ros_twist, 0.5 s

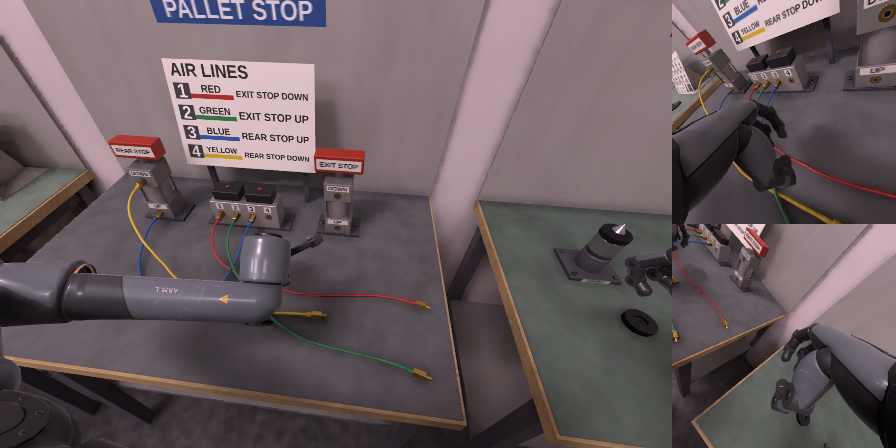R 432 -346 269, 0 0 -100, 90 44 0, 15, tips 17 24 108, 26 68 109, 6 44 75, -13 40 67. L 491 244 77, 14 -11 -98, -62 -78 0, 14, tips 17 -25 108, 26 -67 109, 6 -43 74, -13 -40 67. Base. Head 14 44. Camera 130 20 617, 70 17 -69, 24 -97 0

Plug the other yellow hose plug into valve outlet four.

right_twist: {linear: {x: 0.000, y: 0.000, z: 0.000}, angular: {x: 0.00, y: 0.00, z: 0.00}}
right_gripper: {position: 0.015}
right_thumb: {thumb_x: 0.000, thumb_y: 0.000, thumb_z: 0.000}
right_index: {index_x: 0.000, index_y: 0.000, index_z: 0.000}
right_middle: {middle_x: 0.000, middle_y: 0.000, middle_z: 0.000}
right_ring: {ring_x: 0.000, ring_y: 0.000, ring_z: 0.000}
left_twist: {linear: {x: -0.057, y: -0.095, z: -0.034}, angular: {x: 0.00, y: -0.02, z: -0.55}}
left_gripper: {position: 0.014}
left_thumb: {thumb_x: 0.000, thumb_y: 0.000, thumb_z: 0.000}
left_index: {index_x: 0.000, index_y: 0.000, index_z: 0.000}
left_middle: {middle_x: 0.000, middle_y: 0.000, middle_z: 0.000}
left_ring: {ring_x: 0.000, ring_y: 0.000, ring_z: 0.000}
cmd_vel: {linear: {x: 0.000, y: 0.000}, angular: {z: 0.000}}
head: {pan: 0.00, tilt: 0.00}
